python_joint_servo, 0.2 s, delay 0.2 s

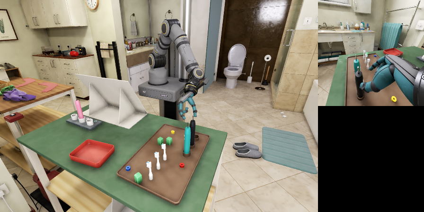R joints -59 35 0 106 94 -42 2, 431 382 149, 42 51 -75, 78 -63 0, 27, tips 13 12 104, 13 66 105, 5 36 63. Torso joints 583. Base. Camera 1039 601 507, -77 -47 -43, -51 86 -4
arm.servo_j([-1.029, 0.604, 0.004, 1.844, 1.645, -0.741, 0.042])
arm.gripper.move(0.027)
arm.move_thumb(0.013, 0.012, 0.104)
arm.move_index(0.013, 0.066, 0.105)
arm.move_middle(0.005, 0.036, 0.063)
torso.move(0.583)
base.move(0.000, 0.000, 0.000)

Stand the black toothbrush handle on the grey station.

arm.servo_j([-1.026, 0.642, 0.002, 1.809, 1.637, -0.736, 0.047])
arm.move_thumb(0.013, 0.011, 0.105)
arm.move_middle(0.005, 0.036, 0.062)
